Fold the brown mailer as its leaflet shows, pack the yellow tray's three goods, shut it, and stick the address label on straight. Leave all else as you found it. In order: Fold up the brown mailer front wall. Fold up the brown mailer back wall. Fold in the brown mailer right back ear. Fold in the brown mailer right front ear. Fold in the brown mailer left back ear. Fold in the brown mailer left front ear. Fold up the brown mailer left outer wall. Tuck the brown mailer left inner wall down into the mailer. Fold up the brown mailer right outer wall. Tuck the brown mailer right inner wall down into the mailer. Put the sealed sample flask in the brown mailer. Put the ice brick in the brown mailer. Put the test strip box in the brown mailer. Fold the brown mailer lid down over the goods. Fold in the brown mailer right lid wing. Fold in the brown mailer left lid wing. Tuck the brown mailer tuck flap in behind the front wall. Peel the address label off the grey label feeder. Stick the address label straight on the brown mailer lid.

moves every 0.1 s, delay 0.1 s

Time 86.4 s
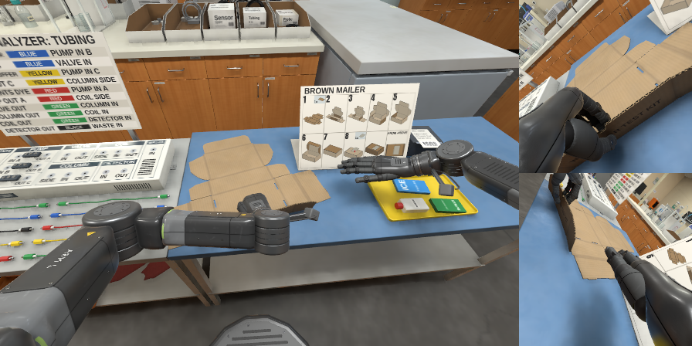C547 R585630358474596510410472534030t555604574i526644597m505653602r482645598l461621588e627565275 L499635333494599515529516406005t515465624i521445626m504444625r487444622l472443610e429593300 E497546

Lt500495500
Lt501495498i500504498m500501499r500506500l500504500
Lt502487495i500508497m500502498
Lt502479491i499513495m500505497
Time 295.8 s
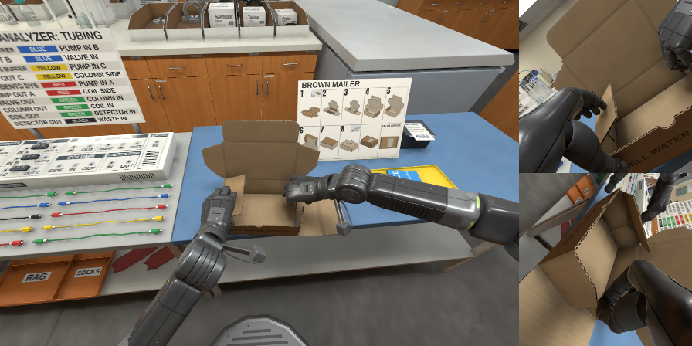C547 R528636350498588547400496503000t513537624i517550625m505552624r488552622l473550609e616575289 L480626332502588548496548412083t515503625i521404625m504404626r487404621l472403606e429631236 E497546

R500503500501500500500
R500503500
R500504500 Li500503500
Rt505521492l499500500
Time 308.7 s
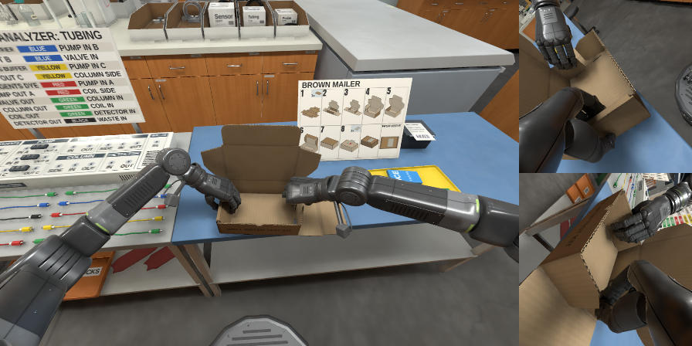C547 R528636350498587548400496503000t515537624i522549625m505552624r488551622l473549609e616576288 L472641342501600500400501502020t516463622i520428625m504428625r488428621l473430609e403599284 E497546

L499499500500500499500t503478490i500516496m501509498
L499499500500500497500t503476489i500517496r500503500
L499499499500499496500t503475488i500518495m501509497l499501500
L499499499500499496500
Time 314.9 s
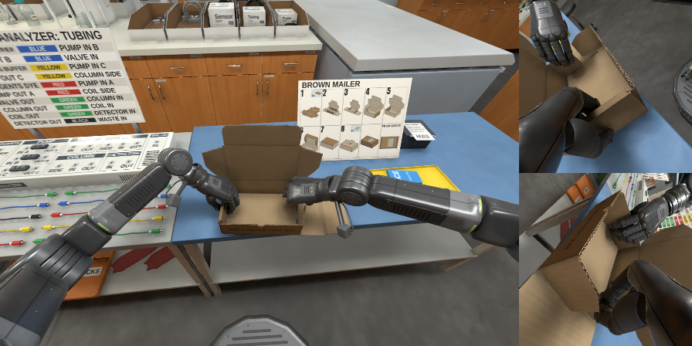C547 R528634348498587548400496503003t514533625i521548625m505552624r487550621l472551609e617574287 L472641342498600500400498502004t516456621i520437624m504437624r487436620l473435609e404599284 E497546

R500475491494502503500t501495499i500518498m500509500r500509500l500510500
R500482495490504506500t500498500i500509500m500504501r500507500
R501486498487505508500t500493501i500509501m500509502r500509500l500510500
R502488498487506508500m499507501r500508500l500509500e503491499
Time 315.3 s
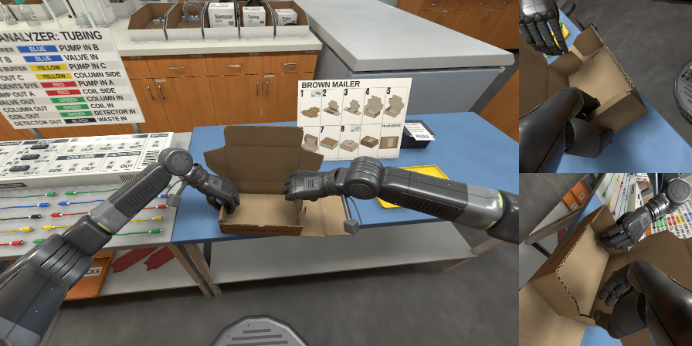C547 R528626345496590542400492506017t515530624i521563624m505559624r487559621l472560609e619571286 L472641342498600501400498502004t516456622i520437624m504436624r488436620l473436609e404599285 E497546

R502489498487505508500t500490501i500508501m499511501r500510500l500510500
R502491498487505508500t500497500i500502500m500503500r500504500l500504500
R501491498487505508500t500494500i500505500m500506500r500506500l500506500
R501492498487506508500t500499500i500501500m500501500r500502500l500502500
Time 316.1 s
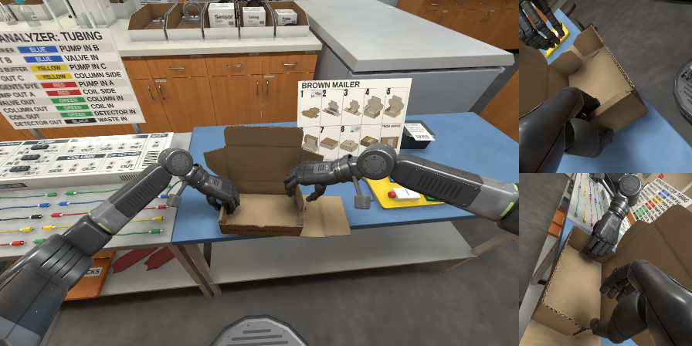C547 R528619342477597508407476528041t515518625i521574625m504574625r487574621l473576609e620570285 L472642342498600501400498502004t516456622i520437624m504436624r488436620l473436609e404599285 E497546

R491495496487505508500t500493500i500507500m500507500r500507500l500507500
R490496496487505507500t500498500i500502500m500502500r500502500l500502500
R490496496490505506500t500493500i500507500m500507500r500507500l500506500
R492497496492503505500t500494500i500506500m500506500r500506500l501504500
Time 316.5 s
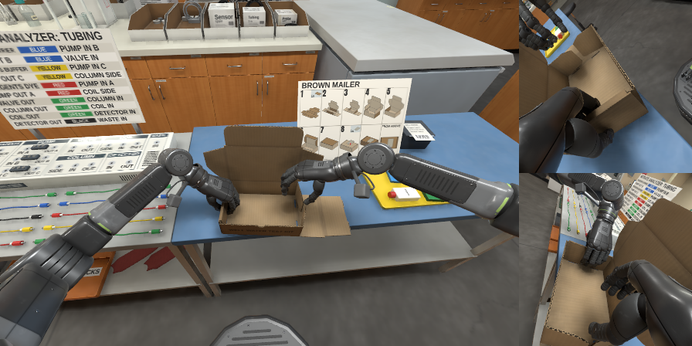C547 R525618340468594493412473538052t515512625i521579625m504579626r487580621l472582609e619571286 L472642342498600501400498502004t516456622i520437624m504436624r488436620l473436609e404599284 E497546

R495498498496502503500t500496500
Rl500501500
Rm500501500l500502500
hold
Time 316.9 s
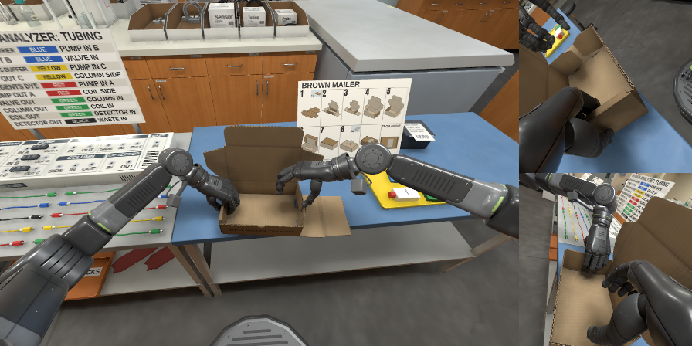C547 R523617339464593489414471542063t515508625i521585625m504585625r487586621l473588609e619572286 L472642342498600501400498502004t516456622i520437624m504436624r488436620l473436609e404599284 E497546

Rl500502500
Rt505503500i500504500m500501500
Rt532520498i501519497m500511501r500505500
Rt552544486i503538488m500534498r499518499l497506498
Rt550565468i504547477m500554486r497540491l493515493
Rt518572455i504537476m501549481r496545484l490527483
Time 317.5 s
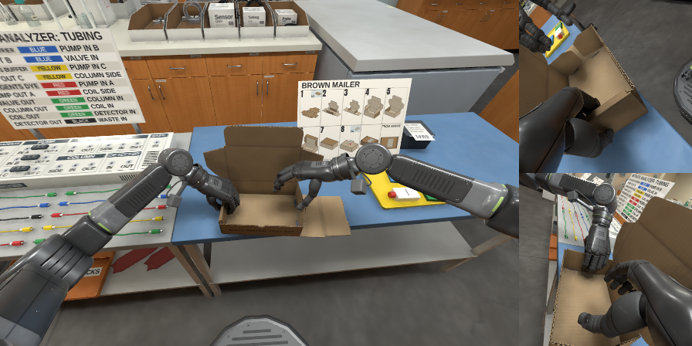C547 R523617339464593489414471542061t557535619i523613619m504608626r487597621l471592608e619572286 L472642342498600501400498502004t516456622i520437624m504436624r488436620l473436609e404599284 E497546

Rt489558461m501530483r496538479l491526481
Rt482532478i502509491m500512490
Rt488511494i501502498m500502498l498506494 Lt502479490i500512497l499502500
Rt497496507i501493507m500476514r501492506l499500500
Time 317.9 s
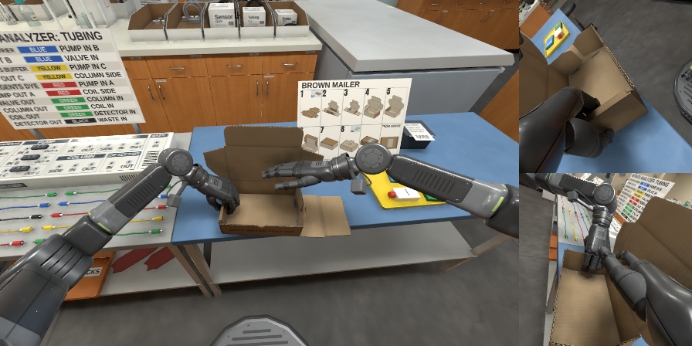C547 R523617339464593489414471542029t560602575i527642598m504649607r482643600l461620589e619572286 L472642342498600501400498502004t516456622i520437624m504436624r488436620l473436609e404599284 E497546

Rt493488514i502485514m500420514r503445522l502477514
Rt486482516i502473520m501396474r507403497l511434509 Li500512496l500503499
Rt477482513i502479514m501421446r507409455l516420477
Rt483488506m501469449r509451441l512445454
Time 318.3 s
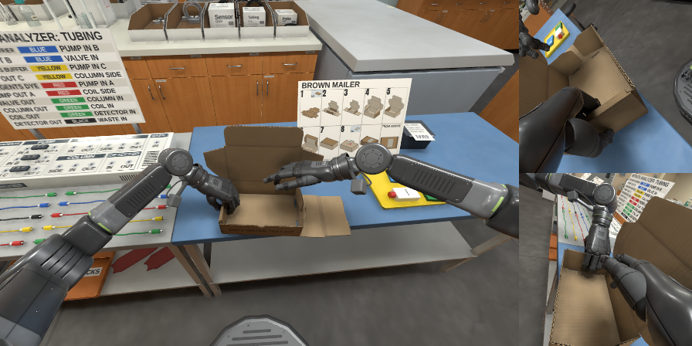C547 R523617339464593489414471542000t551592589i529627612m504570619r481586621l465592604e619572286 L472642342498600501400498502004t516456622i521437625m504436624r488436620l472437609e404599284 E497546

Rt489494502i500492504r503491462l507482458
Rm500500493r499500486l503500481
Rt499497501m500501494r499501494l502500494
R498500496500502500500r499500497l501500498 Lm501504499r500504498l501502500
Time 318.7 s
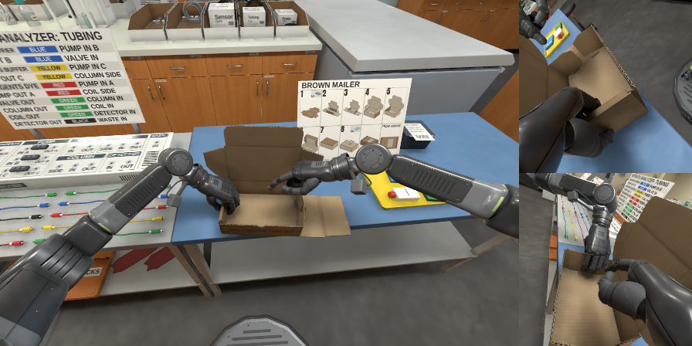C547 R523617339464593489414471542000t533580594i529611621m505539568r491537562l477537557e619572286 L472642342498600501400498502004t516456622i521438625m504437624r488436620l472437609e404599285 E497546

R494500489501504500500t500498500
R490500482503508500500
R485500477505510500500e508487494
R483500475505511500500
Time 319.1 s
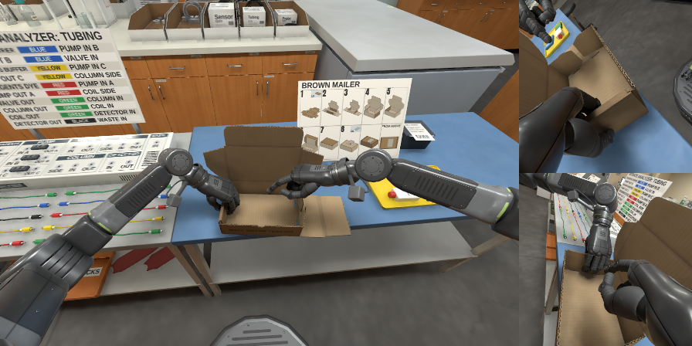C547 R521618335464593494417470548000t533578595i529610621m505540564r490538559l478537555e621569284 L472642342498600501400498502004t516456622i521438625m505436624r488437620l473437609e404599284 E497546

R482500473505511501500
R482501474505512501500e500523489
R482502475505513501500e496538487
R481503476506514501500
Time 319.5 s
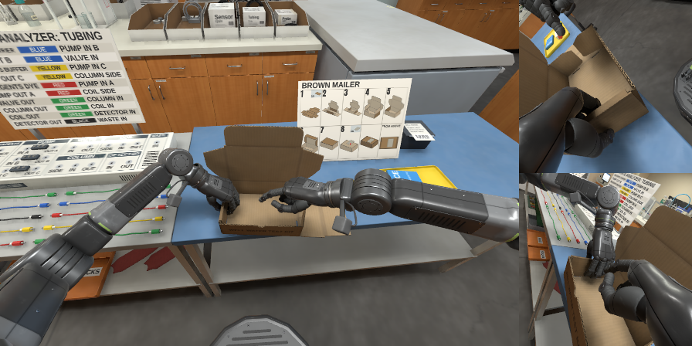C547 R515618326463593505424467556000t533578594i529610621m505540564r490538559l478537555e622571282 L472642342498600501400498502004t516456622i521437625m505436624r488436620l473437609e404599285 E497546

R480504477507516500500 Lr500503499
R478504478508516500500
R478505480507517501500
R478506482507516501500
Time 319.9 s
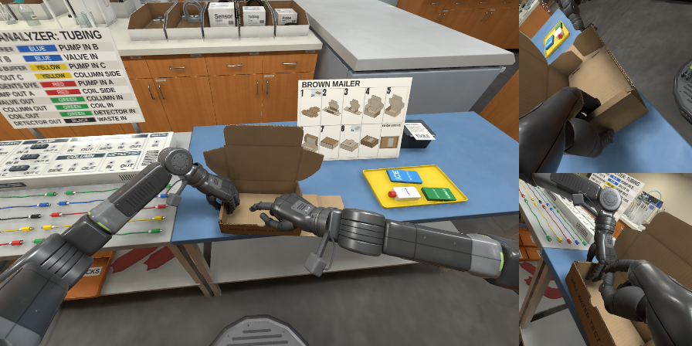C547 R506619316465591522439460568000t533578594i529610621m505540564r490538559l478537555e614594277 L472641342498600501400498502004t516456622i521437625m505436624r488436620l473437609e404599285 E497546

R478509484507517500500
R475517485507516498500
R473525486506516497500
R475532488505515497500e453539479
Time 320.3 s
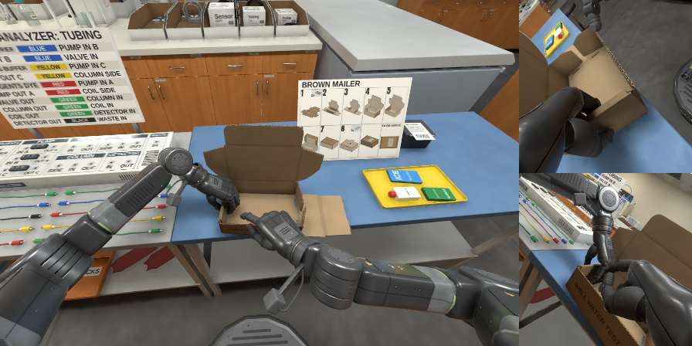C547 R498624310472589537455454577000t533578594i529610621m505540564r490538559l478537555e596614271 L472641342498600501400498502004t516456622i521437625m505436624r488436620l473437609e404599285 E497546

R478533491504513497500e462529479
R483529494504510498500e471520483
R488521496503507498500
R494511498
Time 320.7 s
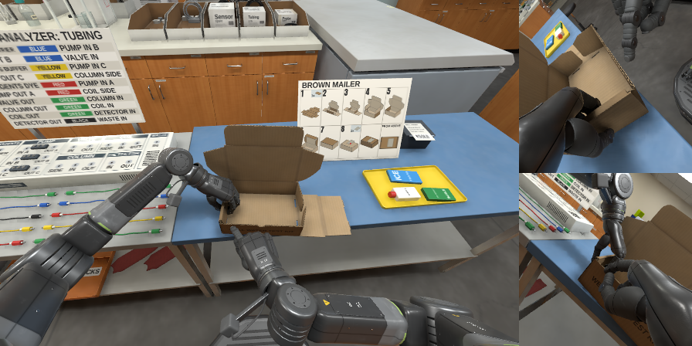C547 R491635308480587544466451580000t533578594i529610621m505540564r490538559l478537555e586622265 L472641342498600501400498502004t516456622i521437625m505436625r488436620l473437609e404599285 E497546

hold
hold
Lt503479489i499512496l502503499
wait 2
R501500501 Ll501501500
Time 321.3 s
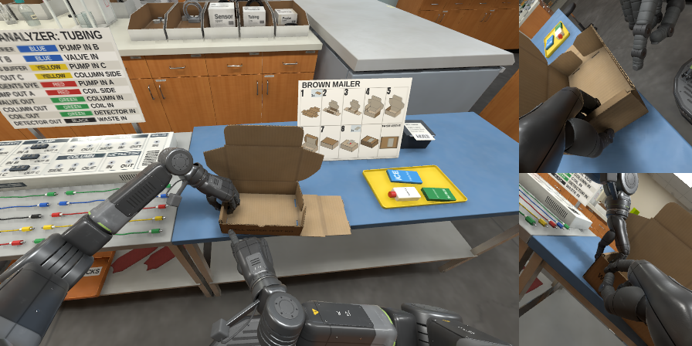C547 R489638307483587546468451581000t533578594i529610621m505540564r490538559l478537555e583624263 L472641342498600501400498502004t516456622i521437625m505436625r488436620l474437609e404599285 E497546

hold
R501500501
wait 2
R500499501 Lt502484493i499510497m500503500r500503499l500501499
R500499502 Lt501488495i500508498m500502500r500502499
R500500504 Lt501491497i500506499m500501500
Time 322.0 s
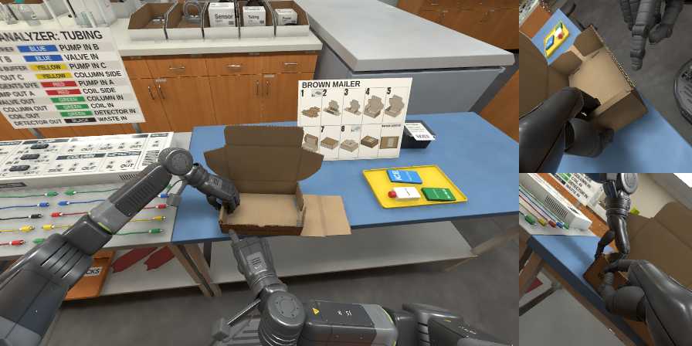C547 R490638307483587546468451581000t533578594i529610621m505540564r490538559l478537555e583624264 L472641342498600501400498502004t516456622i521437625m505436625r488436620l474436609e404599285 E497546

R500500505 Lt501494498i500504499r500501500l501500500
R500500505 Lt501495498m499500500
R500500505 Lt501494498m500502500r501500500l500499500
R500500505 Lt501495498
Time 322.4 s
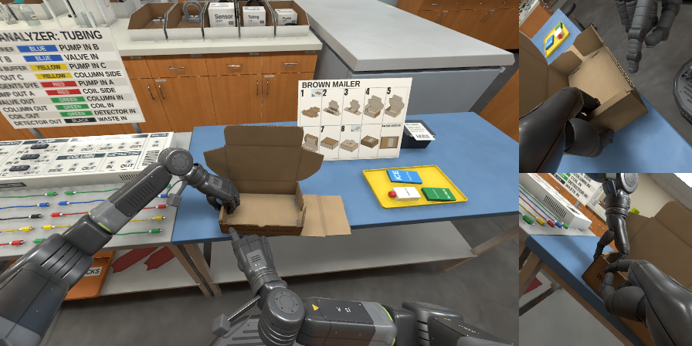C547 R489638309483587546468451581000t533578594i529610621m505540564r490538559l478537555e583623264 L472641342498600501400498502006t516457622i521437625m504435625r488436620l474436609e404599285 E497546

R500500505 Lt501495499m500502500
R500501505 Lm500502499l499499500
R500501506 Lr499500500
R500501506 Lt501494498
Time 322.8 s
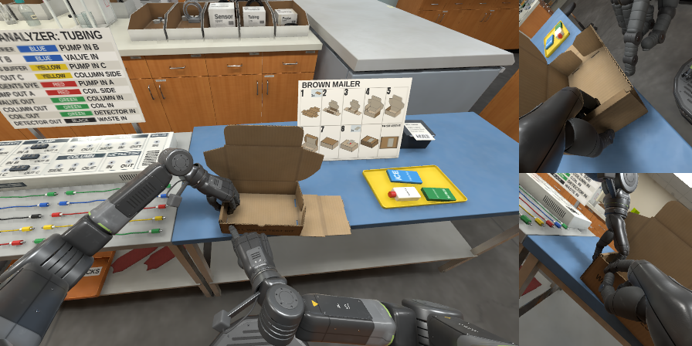C547 R489638311482587546468450581000t533578594i529609622m505540564r490538559l478537555e583623265 L472642342498600501400498502006t516457623i521437625m504436626r488435620l473435609e404599285 E497546

R500501507
R500502507 Lt501493497i500505499m500503499r500498501
R500502505499501500500i499502499
hold
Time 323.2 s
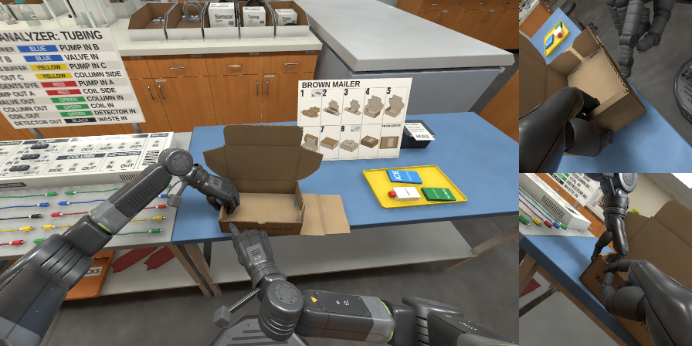C547 R489638313482586547468450580000t533578594i529609622m505540564r490538559l478537555e584623266 L472642342498600501400498502005t515457623i521437625m504436625r488434620l473434609e404599285 E497546

hold
hold
Ri498502500
hold
Ri498503499
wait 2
R501500501i498503499
R501497498 Lt503493498
R499491496497501498500i498503499
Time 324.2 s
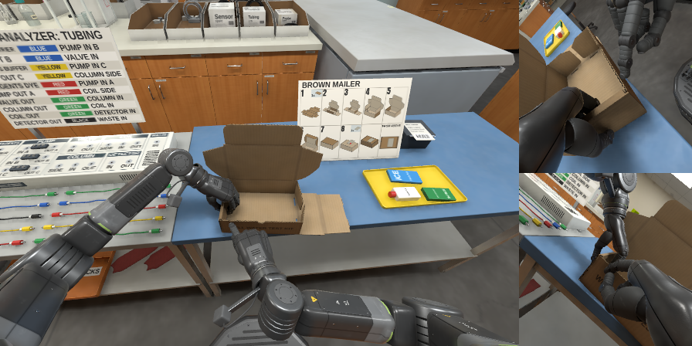C547 R489638312482587547468450581000t533578594i528609621m505540564r490538559l478537555e583623265 L472642342498600501400498502005t515457622i521437625m504436625r488433621l473434609e404599285 E497546

R497484495494500498500e487500509
R494480497492500497500e482500514
R492480501492500497500i501499500e478500516
R490483505492500497500i502498501e475500517
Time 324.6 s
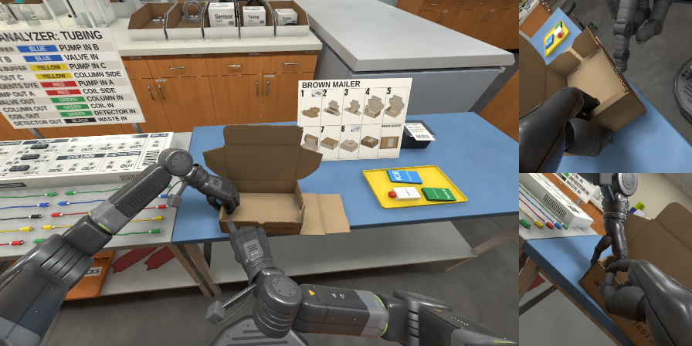C547 R487632311485591539467458585000t533578594i527612621m505540564r490538559l478537555e577623269 L472642342498600501400498502005t516457623i521437625m504436625r488433621l473434609e404599284 E497546

R489485510492500497500e475498518
R490489514492500497500e477496518
R491494518493500497500e481495517
R494499517494500498500e487495513
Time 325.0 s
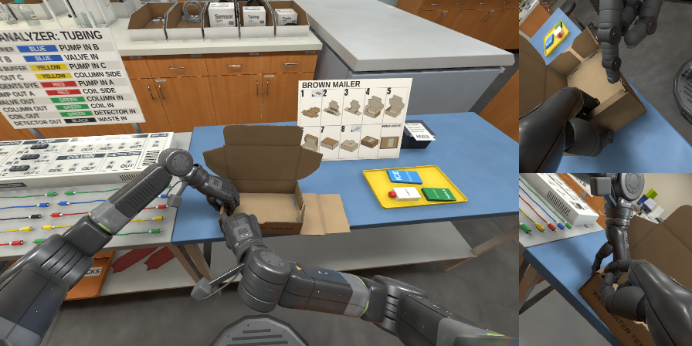C547 R483628315489595529465469588000t533578594i529610621m505540564r490538559l478537555e569622276 L472642342498600501400498502005t516457623i521437625m504436625r488433621l473434609e404599284 E497546

R496502513496500499500
R499502508498500499500
hold
hold
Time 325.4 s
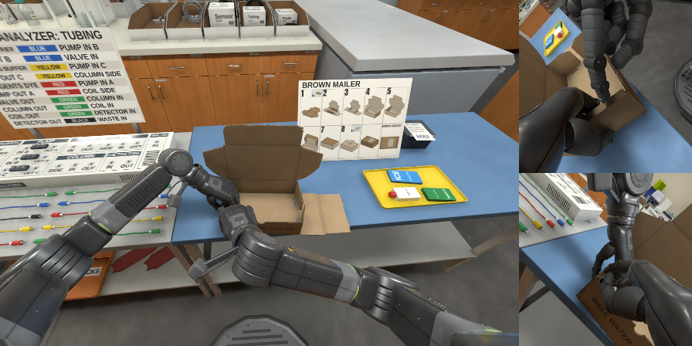C547 R482629319491596525464473590000t533578594i529610621m505540564r490538559l478537555e567621279 L472642342498600501400498502005t516457623i521437625m504436625r488433621l473434609e404599284 E497546

hold
hold
hold
R500500498
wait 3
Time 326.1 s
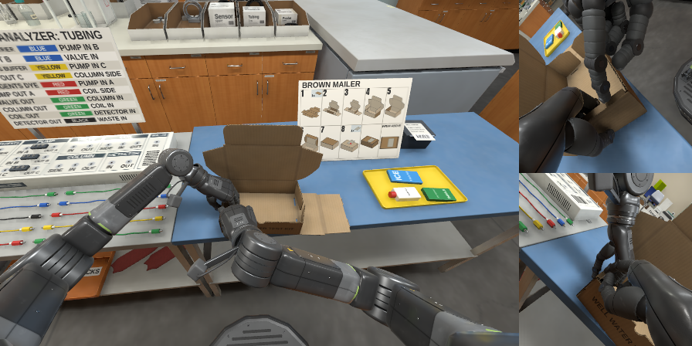C547 R482629319491596525465473590000t533578594i529610621m505540564r490538559l478537555e567621278 L472642342498600501400498502005t516457623i521437625m504436625r488433621l473434609e404599284 E497546

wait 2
R501500500 Lt503492497
R501501500
hold
R501501499
R501501499
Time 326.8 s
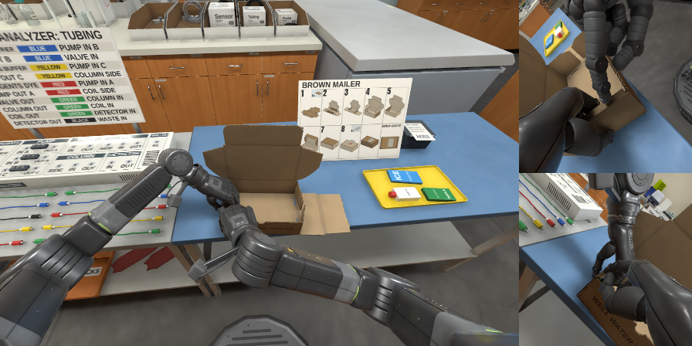C547 R482629319491596525465473590000t533578594i529610621m505540564r490538559l478537555e567621278 L472642342498600501400498502005t516457623i521437625m504436625r488433621l473434609e404599284 E497546

R501501500
R500501500
R500501500
R500502500
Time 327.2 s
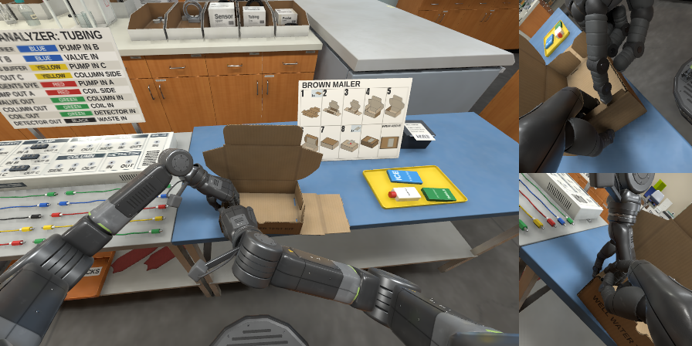C547 R482630319491596525465473590000t533578594i529610621m505540564r490538559l478537555e567621278 L472642342498600501400498502005t516457623i521437625m504436625r488433621l473434609e404599284 E497546

R501502500
R501502500
R501502500
R501503500
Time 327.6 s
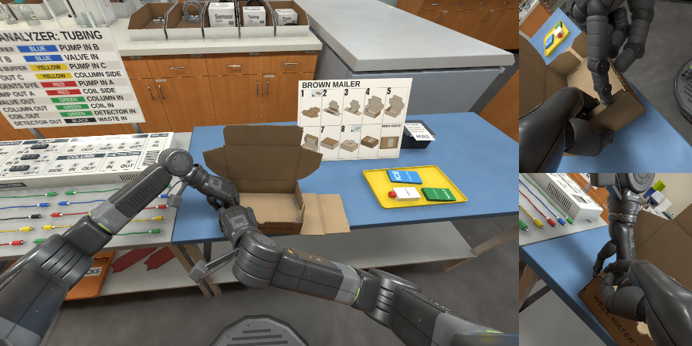C547 R482630319490596526465472589000t533578594i529611621m505540564r490538559l478537555e568622278 L472642342498600501400498502005t516457623i521437625m504436625r488433621l473434609e404599284 E497546

R501503500i499498500
R501504500
R501504500
R501504500i499497501
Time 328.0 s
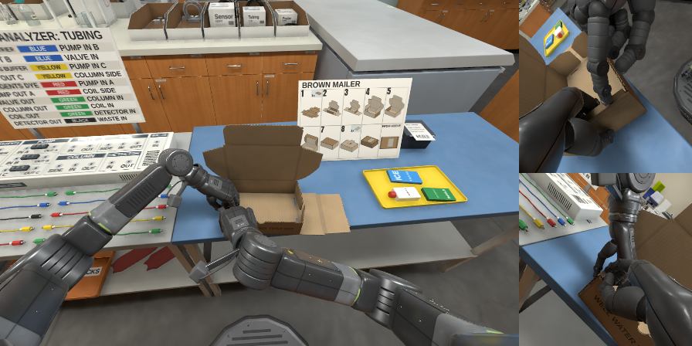C547 R482631319490596526465472589000t533578594i529612620m505540564r490538559l478537555e568622277 L472642342498600501400498502005t516457623i521437625m504436625r488433621l473434609e404599284 E497546

R501504500
R501505500
hold
hold
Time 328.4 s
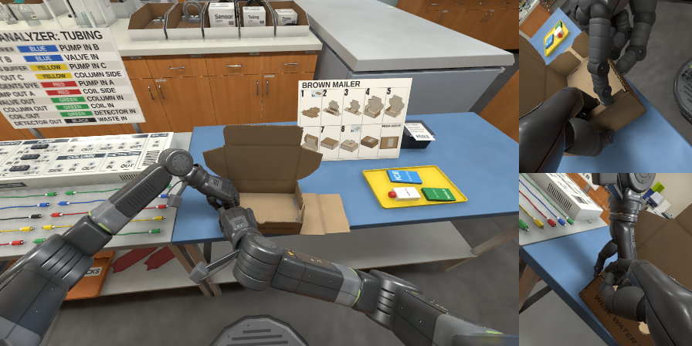C547 R482631319490596527465471589000t533578594i529612620m505540564r490538559l478537555e568622277 L472642342498600501400498502005t516457623i521437625m504436625r488433621l473434609e404599285 E497546

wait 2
Ri500495502
Ri500495503
hold
Ri500494503
Ri499492503
R502505500
R503506500i499492503
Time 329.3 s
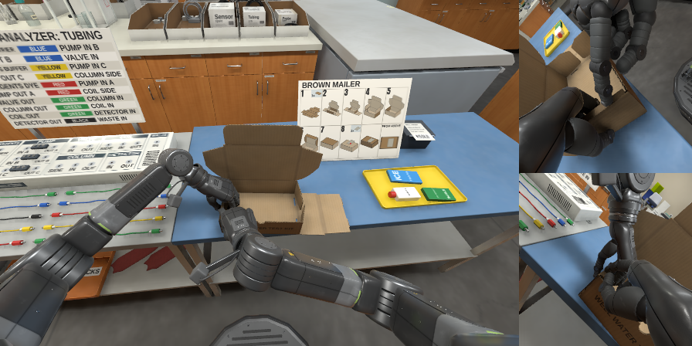C547 R482631319489596527465471589000t533578594i529612621m505540564r490538559l478537555e568622277 L472642342498600501400498502005t516457623i521437625m504436625r488433621l473434609e404599285 E497546

R504507500i499492503
R504507500i499491503
R504508500
R503508500497501498500
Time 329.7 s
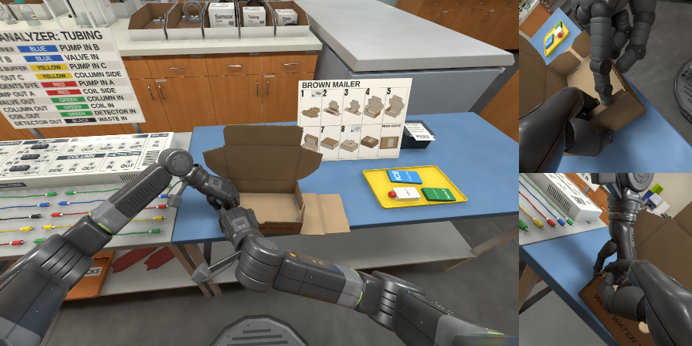C547 R483632319489595528465470589000t533578594i531613620m505540564r490538559l478537555e569622276 L472642342498600501400498502005t516457623i521437625m504436625r488433621l473434609e404599285 E497546

R503509500i497489504
R502509500i496488505
R502510500i496487505
R503511500i496486505
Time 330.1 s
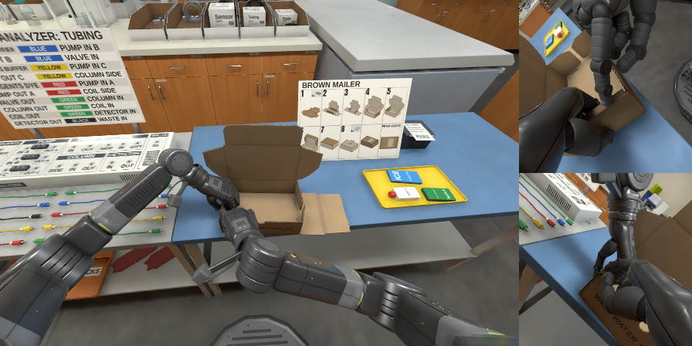C547 R483632319488595528465470589000t533578594i531614620m505540564r490538559l478537555e570622276 L472642342498600501400498502005t516457623i521437625m504436625r488433621l473434609e404599285 E497546

Ri496486505
R504512500i496485505
R504513500i495484505
R504513500i495483506
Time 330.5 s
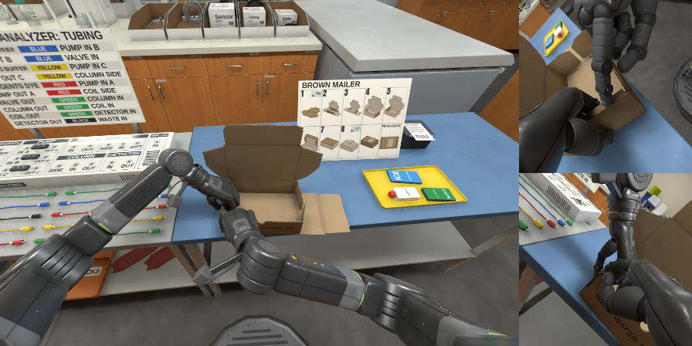C547 R483632319487595529465468588000t533578594i530615619m505540564r490538559l478537555e570622276 L472642343498600501400498502005t516457623i521437625m504436625r488433621l473434609e404599285 E497546

R504514500i495482506
R504514500i495481506
R504515500
R504516500i495479507 Lt504492497m500502500
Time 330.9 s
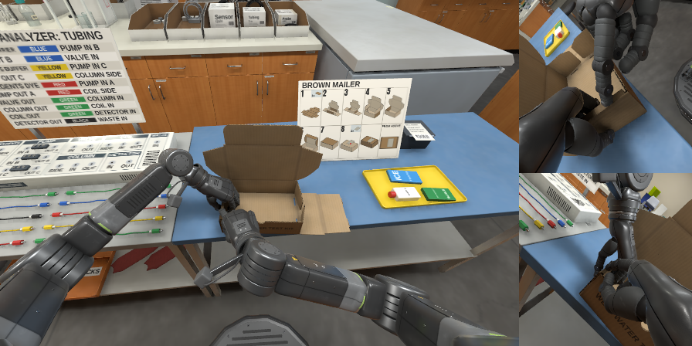C547 R483633319487595530465468588000t533578594i530616619m505540564r490538559l478537555e571623275 L472642343498600501400498502005t516457623i521437625m504436625r488433621l473434609e404599285 E497546

R504516501
R504517501i495478507
Ri495477507
Ri495476507
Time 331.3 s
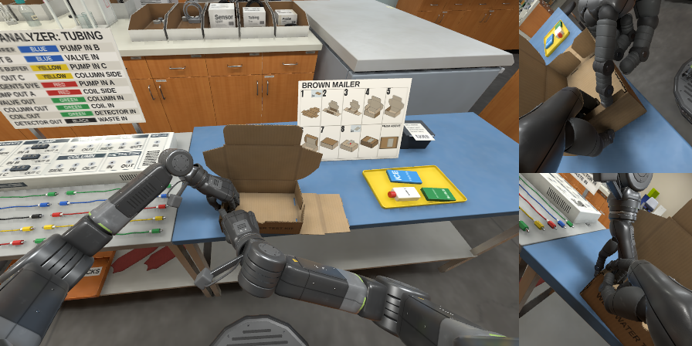C547 R482633319486594531465467588000t533578594i530617618m505540564r490538559l478537555e571623275 L472642343498600501400498502005t516457623i521437625m504436625r488433621l473434609e404599285 E497546

Ri495475507
Ri495474507
hold
Ri494473508
Ri494472508
hold
Ri494471508
R505515500i494470508
R505511500i495469508
R504506500492501494500
R504503500i495468508
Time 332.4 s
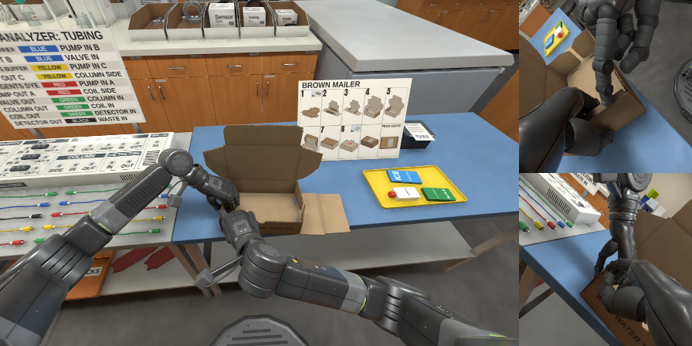C547 R483632319487594530465467588000t533578594i529614619m505540564r490538559l478537555e571623275 L472642343498600501400498502005t516457623i521437625m504436625r488433621l473434609e404599285 E497546

R504500500492501495500i494468507e492496509
R504499499e493497508
R504497499e493497508
R503497498495501497500i496478503
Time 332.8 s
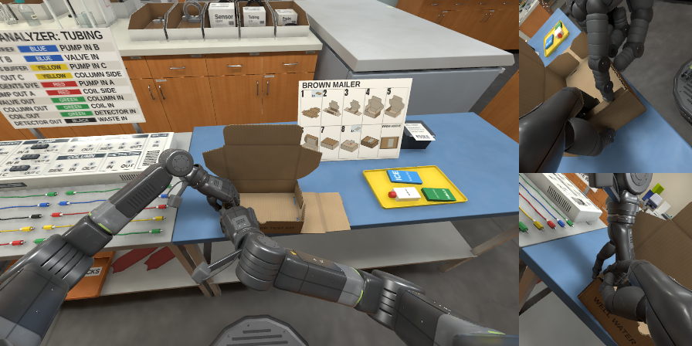C547 R483629319489596526464471589000t533578594i526602624m505540564r490538559l478537555e568621278 L472642342498600501400498502005t518456623i521436625m504436626r488433621l473434609e404599285 E497546

R502496499495501497500i498483502
R500495500i501502499
R500497499i502509499 Lt501492497
R500500499i503512498
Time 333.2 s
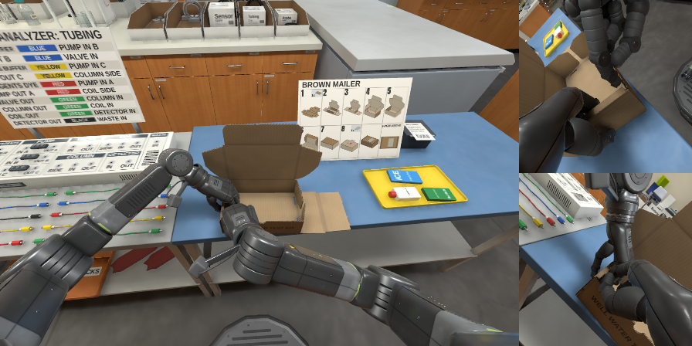C547 R483628318492597522465476590000t533578595i525589626m505540564r490538559l478537555e566621279 L472642342498600500400498502005t518456623i521436625m504436626r488433621l473434609e404599284 E497546

R501502499i503515497
R501503499i503514496
R501503499i502510497
R500503500
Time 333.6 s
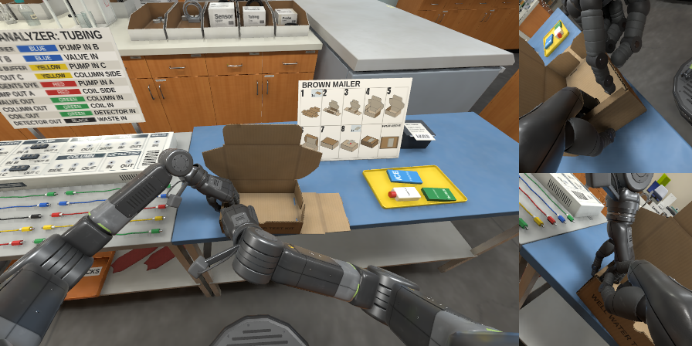C547 R484629318492597522465477591000t533578595i527605623m505540564r490538559l478537555e567621279 L472642342498600501400498502005t517456623i521436625m504436626r488433621l473434609e404599284 E497546

Ri502506498
R500503500
Ri503506498
R500502500 Lt500492497
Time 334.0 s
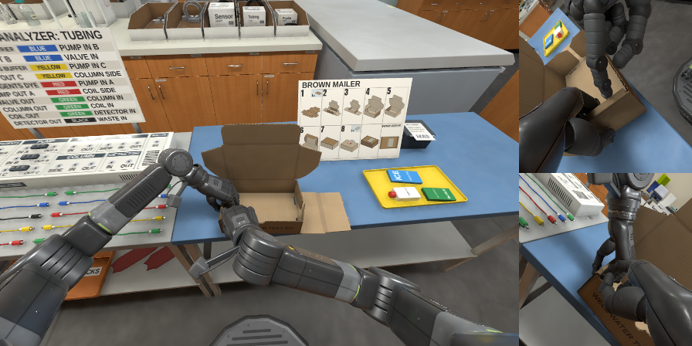C547 R484630318492597522465476591000t533578595i528610622m505540564r490538559l478537555e567621278 L472642342498600501400498502005t517457623i521436625m504436626r488433621l473434609e404599284 E497546

hold
Ri503503499
hold
hold
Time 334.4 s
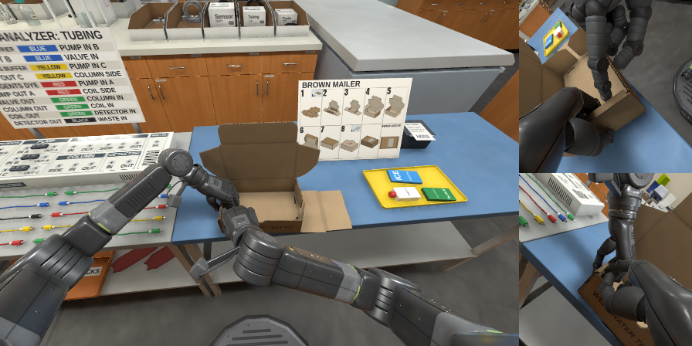C547 R484630318492597522465476591000t533578595i529612621m505540564r490538559l478537555e567621278 L472642342498600501400498502005t517457623i521437625m504436625r488433621l473434609e404599284 E497546

R499498500501500500500i502503498
R499497500503500501500
R498496499504499502500i502502498
R499497499503499501500i499497501
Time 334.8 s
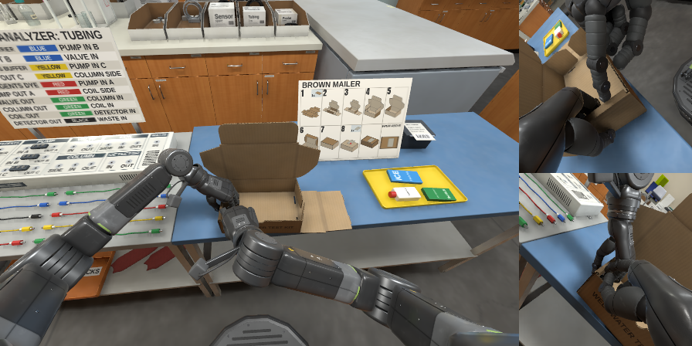C547 R483630318491597525465474590000t533578595i531614619m505540564r490538559l478537555e568622278 L472642342498600500400498502005t517457623i521437625m504436626r488433621l473434609e404599284 E497546

R498498499503500501500i498496502
R497499500
R498500500502500501500
hold
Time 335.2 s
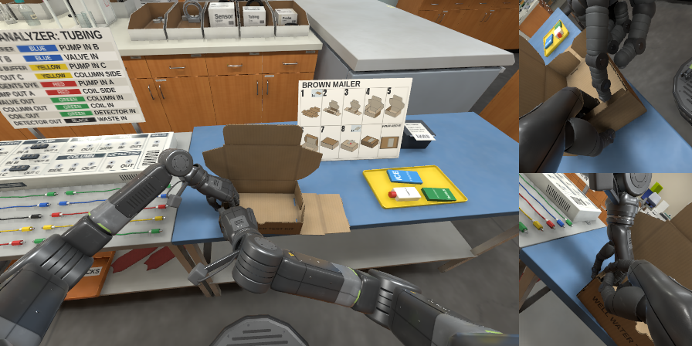C547 R482629318490596528465471589000t533578595i529611621m505540564r490538559l478537555e567622277 L472642342498600500400498502005t517457623i521437625m504436626r488433621l473434609e404599284 E497546

R501501500
R501502499
R501503500
R501503500
